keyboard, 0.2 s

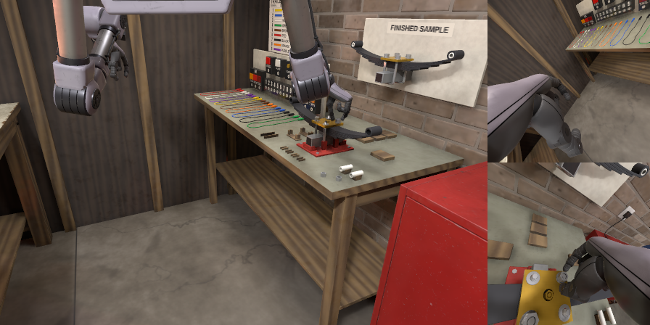R 358 363 1206, 0 100 2, 99 0 -12, 12, tips 14 28 124, 22 65 125, 5 44 67, -11 41 60, -27 38 55. L -450 210 1208, 0 100 0, 0 0 -100, 38, tips 15 -10 115, 24 -82 117, 5 -43 74, -11 -40 66, -27 -38 59. Base. Camera 1353, 0 41 91, 100 1 0

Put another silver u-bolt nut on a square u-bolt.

R> a10 r11 s28 q4 index 0 1 0 middle 0 1 3 ring 0 0 3 little 0 -1 2 L> x1
